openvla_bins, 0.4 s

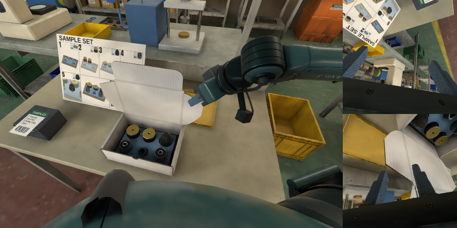R 81 -46 457, -35 21 91, -79 46 -41, 44. L -410 -203 303, -35 12 93, -84 41 -37, 110. Base. Head -17 49. Camera 549, 0 -66 -75

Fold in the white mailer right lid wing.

134 126 130 131 116 119 102 128 128 128 128 128 128 255 128 128 128 128 128
